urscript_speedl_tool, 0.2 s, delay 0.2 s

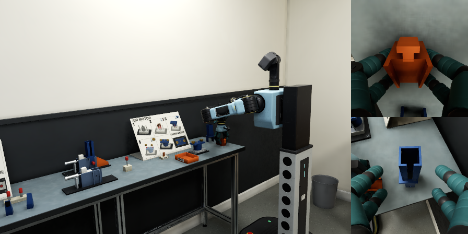R 316 418 2151, -68 67 -29, -39 0 92, 67, tips 19 -42 131, 19 42 131, -19 41 131, -19 -41 131. L 335 552 2017, 0 100 0, -87 0 -49, 33, tips 19 24 130, 19 -26 131, -19 -25 131, -19 24 130. Base. Camera 579, -1 17 99, 100 4 0

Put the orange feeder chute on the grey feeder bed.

speedl(in_tool([0.000, 0.000, 0.000, 0.00, 0.00, 0.00]), a=5) # right
rq_move(99) # right
set_thumb([0.000, 0.000, 0.000]) # right
set_index([0.000, 0.000, 0.000]) # right
set_middle([0.000, 0.000, 0.000]) # right
set_ring([0.000, 0.000, 0.000]) # right
speedl(in_tool([0.012, 0.012, -0.085, 0.00, 0.01, 0.09]), a=5) # left
rq_move(213) # left
set_thumb([0.000, 0.000, 0.000]) # left
set_index([0.000, 0.000, 0.000]) # left
set_middle([0.000, 0.000, 0.000]) # left
set_ring([0.000, 0.000, 0.000]) # left
set_base([0.000, 0.000, 0.00])
